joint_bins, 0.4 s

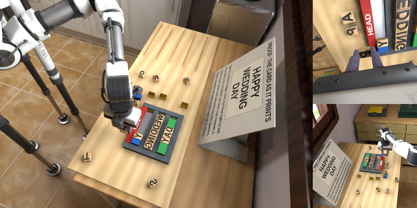R joints -73 106 95 120 -101 -78 -151, 648 102 76, -1 1 -100, 96 28 0, 29. Torso joints 615. Base. Camera 897 -122 710, -28 49 -82, 81 58 7

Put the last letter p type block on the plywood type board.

128 128 131 142 133 134 115 44 129 128 128 128
